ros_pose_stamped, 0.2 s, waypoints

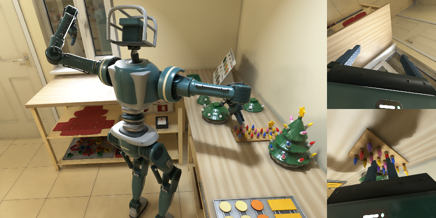R 350 -511 79, 1 -50 -87, 100 2 0, 25. L 83 632 538, 5 64 -77, -2 77 64, 110. Base. Camera -808 -734 835, 71 49 -51, 54 -84 -5
right_pose: {position: {x: 0.3502, y: -0.5108, z: 0.0786}, orientation: {x: 0.674, y: 0.691, z: -0.182, w: 0.185}}
right_gripper: {position: 0.0255}
left_pose: {position: {x: 0.0830, y: 0.6317, z: 0.5384}, orientation: {x: -0.002, y: 0.940, z: 0.341, w: 0.026}}
left_gripper: {position: 0.1100}
base: {forward: 0.0000, left: 0.0000, turn_left: 0.000}

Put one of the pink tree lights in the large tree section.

right_pose: {position: {x: 0.3497, y: -0.5121, z: 0.0716}, orientation: {x: 0.675, y: 0.690, z: -0.182, w: 0.187}}
left_pose: {position: {x: 0.0832, y: 0.6319, z: 0.5383}, orientation: {x: -0.002, y: 0.940, z: 0.341, w: 0.026}}
base: {forward: -0.0001, left: 0.0000, turn_left: 0.000}
